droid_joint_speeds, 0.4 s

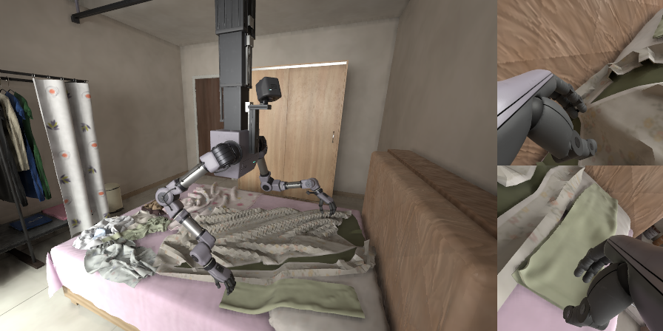R joints -56 20 107 38 -11 -29, 102 -334 539, 5 2 -100, 97 24 5, 44, tips 15 17 124, 23 76 125, 5 77 125, -13 77 121, -34 77 109. L joints 2 21 104 35 -61 -18, 513 328 717, 14 -6 -99, -92 36 -15, 41, tips 15 -19 125, 23 -74 126, 5 -75 125, -13 -75 121, -34 -76 109. Torso joints 351. Base. Camera 544 -1057 1380, -39 88 -25, 91 41 1

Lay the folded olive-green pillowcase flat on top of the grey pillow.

[0.17, -0.08, -0.19, 0.39, 0.00, -0.46, 0.54, 0.000, 0.000, 0.000, 0.000, 0.000, 0.000, 0.000, 0.000, 0.000, 0.000, 0.000, 0.000, 0.000, 0.000, 0.000, 0.00, 0.00, 0.00, 0.00, 0.00, 0.00, 0.58, 0.000, 0.000, 0.000, 0.000, 0.000, 0.000, 0.000, 0.000, 0.000, 0.000, 0.000, 0.000, 0.000, 0.000, 0.000, 0.000, 0.000, 0.000, 0.000]
